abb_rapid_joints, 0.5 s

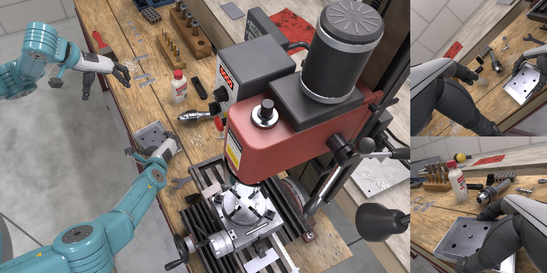R joints 91 0 -129 54 55 8 117, 606 127 29, -16 79 -60, 98 18 -3, 80, tips 15 -1 124, 21 94 125, 4 95 125. L joints 62 29 -25 115 37 -115 36, 523 219 218, 0 0 -100, -100 0 0, 96, tips 15 12 123, 21 -106 124, 4 -106 125. Torso joints 301. Camera 476 -482 968, 25 50 -83, 90 -43 1
T_ROB_R: MoveAbsJ [90.8,-0.3,-128.6,53.5,55.5,8.2,117.0], vmax, fine, tool0;
T_ROB_R: g_MoveTo 79.9;
T_ROB_R: Set_thumb [15.4,-0.6,124.2];
T_ROB_R: Set_index [21.0,93.5,125.3];
T_ROB_R: Set_middle [4.3,95.1,125.4];
T_ROB_L: MoveAbsJ [61.5,28.7,-24.5,115.2,36.6,-115.2,36.2], vmax, fine, tool0;
T_ROB_L: g_MoveTo 96.0;
T_ROB_L: Set_thumb [15.1,12.0,123.1];
T_ROB_L: Set_index [21.2,-105.6,124.2];
T_ROB_L: Set_middle [4.1,-106.2,125.3];
Set_torso [300.5];

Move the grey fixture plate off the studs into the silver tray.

T_ROB_R: MoveAbsJ [100.5,5.8,-128.7,65.9,56.7,5.3,119.0], vmax, fine, tool0;
T_ROB_R: g_MoveTo 96.0;
T_ROB_R: Set_thumb [15.3,-12.1,123.2];
T_ROB_R: Set_index [21.0,104.0,124.8];
T_ROB_R: Set_middle [3.3,107.7,125.1];
